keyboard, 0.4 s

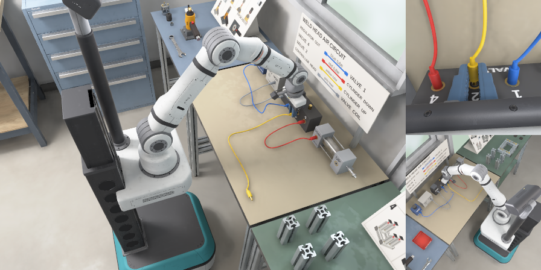R 375 1006 997, 15 99 6, -34 0 94, 13. Base. Camera 1059, -1 76 66, 100 1 0

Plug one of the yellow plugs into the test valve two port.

> d12 f1 w5 x13
